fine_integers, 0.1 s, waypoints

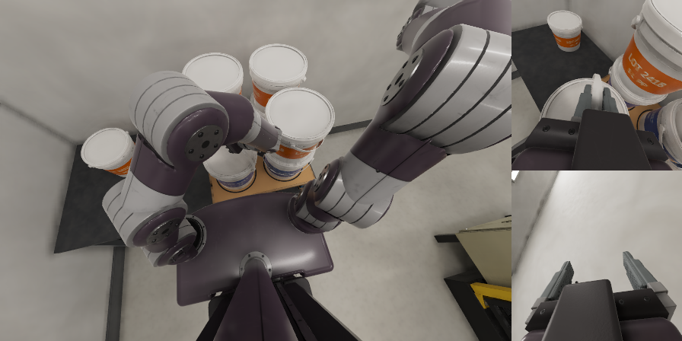R 426 -501 850, 61 -51 61, 42 -45 -79, 94. L 371 38 393, 56 60 -57, 73 -68 0, 21. Base. Camera -1 -13 901, 39 -8 -92, -19 -98 0
42615,-50142,85006,-5199,10267,-21423,9400,37058,3782,39287,-22950,-9946,-11960,2117,0,0,0

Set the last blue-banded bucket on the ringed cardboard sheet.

42579,-50208,84993,-5329,10266,-21435,9400,37042,3797,38527,-23016,-9908,-11970,0,9,-85,0
